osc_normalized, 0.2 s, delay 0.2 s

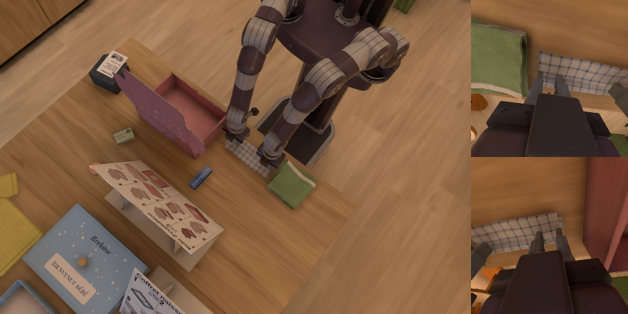R 479 -72 35, 0 0 -100, 0 -100 0, 26. L 476 86 34, 0 0 -100, 0 -100 0, 26. Base. Camera 968 264 1355, -31 -20 -93, -63 78 4

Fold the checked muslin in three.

[-0.003, 0.003, -0.062, 0.000, 0.000, 0.000, 0.44, -0.008, -0.014, -0.068, 0.000, 0.000, 0.000, 0.44, 0.000, 0.000, 0.000]
